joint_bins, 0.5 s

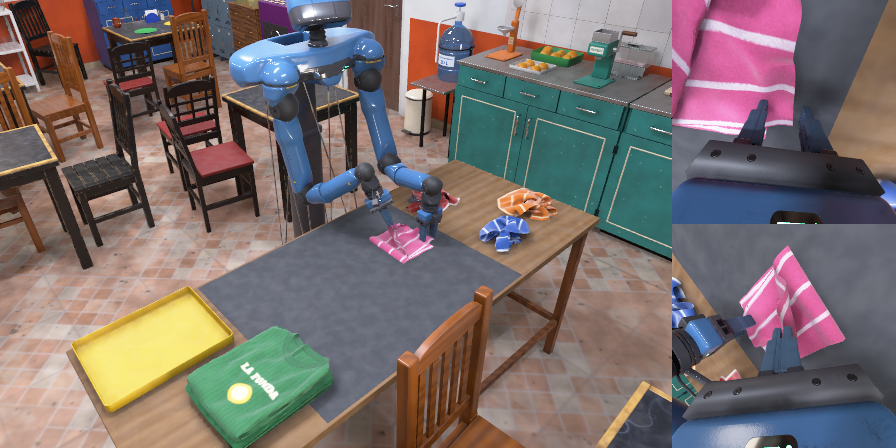R joints -18 6 122 6 -103 -129, 491 -59 902, 37 23 -90, -43 -82 -39, 2. L joints -15 26 80 1 -106 12, 569 78 814, 0 -2 -100, 6 100 -2, 45. Torso joints 630. Base. Camera 1610 -1224 1981, -65 52 -56, 65 76 -3

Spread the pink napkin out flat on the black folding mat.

128 128 128 128 128 128 14 126 129 127 128 129 130 84 128 128 128 128
